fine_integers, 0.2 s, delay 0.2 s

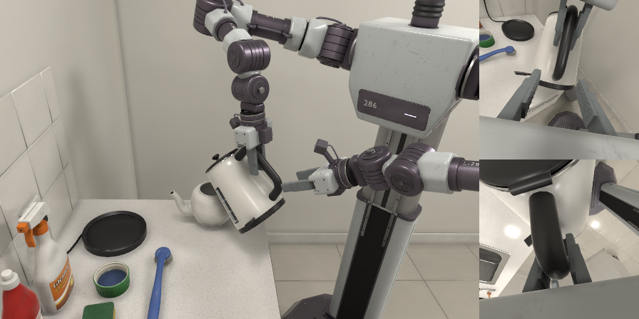R 383 -216 237, -1 20 -98, -100 -9 -1, 24. L 375 -114 254, 5 -85 -52, -100 -6 1, 61. Camera 1037 280 740, -66 -57 -49, -67 74 5
38309,-21625,23711,-22092,20170,2066,2351,37502,-11374,25441,16627,-15550,9197,6075

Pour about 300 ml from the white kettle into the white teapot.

38286,-21660,24083,-22117,20185,2016,0,37745,-14794,23139,16712,-15295,9282,6075
